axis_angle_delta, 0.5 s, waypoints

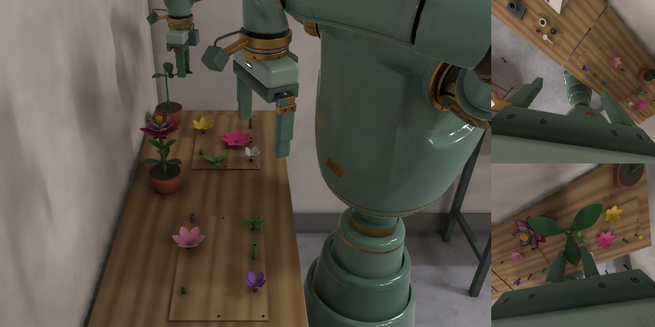R 342 -462 311, 0 1 -100, -60 -80 -1, 28. L 436 180 488, 0 0 -100, 0 -100 0, 110. Base. Camera 736 739 858, -36 -74 -56, -90 43 1

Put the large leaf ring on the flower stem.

right position: -5.5 -18.2 -4.3; rotation: -0.04 0.00 -1.00 16.3; gripper: 2.0
left position: 0.0 0.0 0.0
base: 0.0 0.0 0.0
